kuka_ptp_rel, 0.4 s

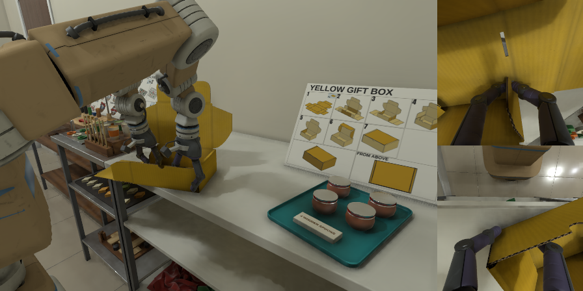R joints 112 2 -128 79 -49 27 82, 453 -95 828, 0 11 -99, 2 99 11, 33, tips 0 -24 145, 0 25 146. L joints 101 1 -110 78 -73 -4 90, 483 108 817, 27 8 -96, -24 97 1, 0, tips 0 9 143, 0 -4 144. Torso joints 421. Base. Camera 4 -608 1178, 71 62 -33, 65 -76 -3

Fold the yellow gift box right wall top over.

R: GRIP(12.2)
R: SET_thumb({thumb_x 0.0, thumb_y 2.9, thumb_z -0.2})
R: SET_index({index_x 0.0, index_y -3.2, index_z -0.1})
